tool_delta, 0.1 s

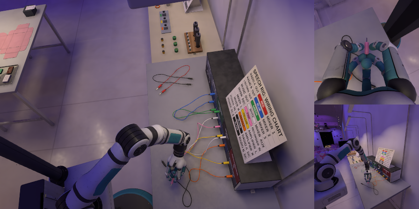R -67 1251 301, -25 75 -62, -34 53 78, 21, tips 0 -24 147, 23 -8 147, 3 10 143, 12 -17 93, -10 0 143. Base. Camera 2225, -11 84 53, 99 13 0

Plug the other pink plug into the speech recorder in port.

R499503498500500500497t500500500i500500500m492493494r500500500l509506493 B500500500
